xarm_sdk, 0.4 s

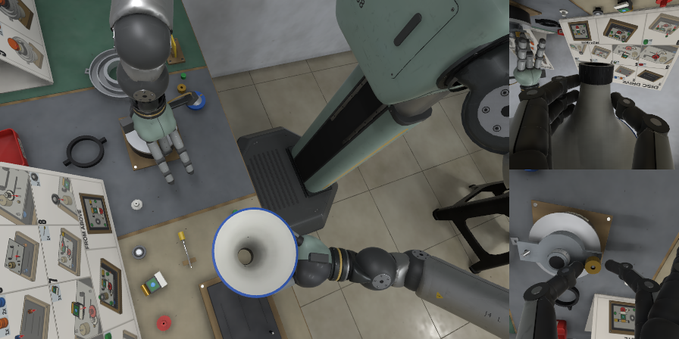R 519 -21 88, 0 0 -100, -26 97 0, 29, tips 0 -24 145, 23 102 130, 0 23 146, -23 99 132. L 427 282 174, 89 -44 -12, 45 89 3, 38, tips 0 29 145, 23 -25 146, 0 -26 146, -23 -33 146. Base. Camera 550 296 766, -30 -26 -92, -92 35 20
right.set_servo_cartesian([518.8, -20.8, 88.2, 179.8, -0.1, -165.0])
right.set_gripper_position(195)
right.move_thumb(0.0, -24.0, 144.9)
right.move_index(23.0, 102.0, 129.6)
right.move_middle(0.0, 22.6, 146.3)
right.move_ring(-23.0, 99.3, 132.1)
left.set_servo_cartesian([426.8, 281.7, 173.9, 163.6, 83.0, 137.0])
left.set_gripper_position(255)
left.move_thumb(0.0, 29.3, 144.6)
left.move_index(23.0, -24.6, 146.2)
left.move_middle(0.0, -26.2, 146.4)
left.move_ring(-23.0, -32.9, 146.1)
base.move(0.0, 0.0, 0.0)

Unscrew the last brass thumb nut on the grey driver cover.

right.set_servo_cartesian([518.5, -21.1, 87.2, 180.0, -0.1, -213.3])
right.move_thumb(0.0, -24.2, 144.8)
right.move_index(23.0, 102.6, 129.4)
right.move_middle(0.0, 22.0, 146.2)
right.move_ring(-23.0, 101.3, 130.1)
left.set_servo_cartesian([426.9, 281.5, 174.5, 163.4, 83.0, 136.7])
left.set_gripper_position(156)
left.move_thumb(0.0, 19.8, 142.1)
left.move_index(23.0, -20.6, 145.2)
left.move_middle(0.0, -18.3, 144.4)
left.move_ring(-23.0, -27.8, 145.5)
base.move(0.1, 0.1, 0.0)
